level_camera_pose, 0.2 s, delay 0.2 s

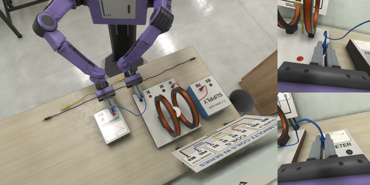R -101 935 275, 42 17 -89, -90 0 -43, 11. L 46 968 371, 43 12 -89, -90 0 -44, 11. Base. Camera 1059, 3 93 37, 100 -4 0
R475734319542517411410500457011 L512742343543512411410500456011 B500500500

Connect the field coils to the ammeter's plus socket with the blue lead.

R475736319542517411410500457000 L512744343543512411410500456000
